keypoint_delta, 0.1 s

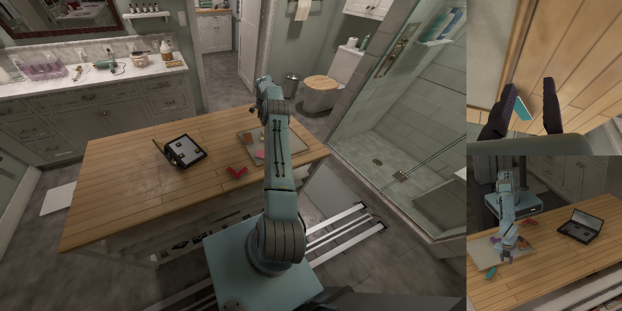R 165 583 812, 1 100 0, -86 1 51, 36. Camera 633, 0 77 64, 100 0 0

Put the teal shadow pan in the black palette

R502500500505500495492500505
